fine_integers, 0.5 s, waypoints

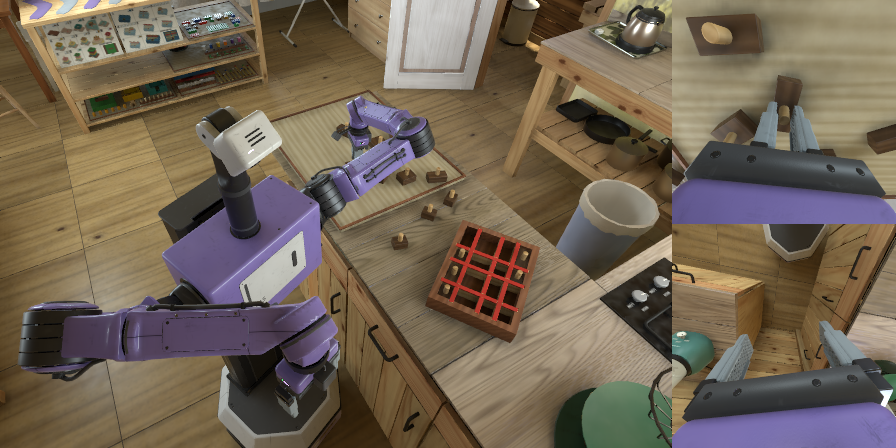R 392 -160 336, 0 0 -100, 0 100 0, 94. L -115 636 61, 0 0 -100, -83 56 0, 22. Base. Camera 600 -337 1067, -42 50 -75, 77 64 0
39216,-16028,33647,-8,31408,11,9400,-11549,63636,6093,14694,-27721,0,2154,0,0,0

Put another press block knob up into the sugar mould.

39227,-16038,33641,-7,31410,12,9400,-11550,63632,6094,14690,-27724,-8,900,1,-1,-2
